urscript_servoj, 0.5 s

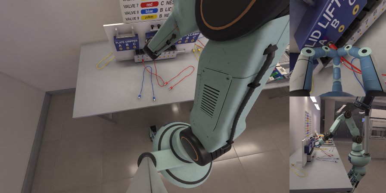R joints -15 19 121 -120 24 -58, 567 64 164, 73 -16 -67, -68 -15 -71, 1, tips 0 -9 131, 8 2 134, -8 2 134. Torso joints 285. Base. Head -9 68. Camera 28 201 661, 37 -6 -93, -16 -99 0
servoj([-0.2558, 0.3344, 2.1091, -2.0867, 0.4212, -1.0079])
rq_move(254)
set_thumb([0.000, -0.009, 0.131])
set_index([0.008, 0.002, 0.134])
set_middle([-0.008, 0.002, 0.134])
set_torso([0.285])
set_base([0.000, 0.000, 0.0000])
set_head([-0.1602, 1.1890])

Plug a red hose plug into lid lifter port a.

rq_move(235)
set_thumb([0.000, -0.018, 0.133])
set_index([0.014, 0.008, 0.132])
set_middle([-0.014, 0.008, 0.132])
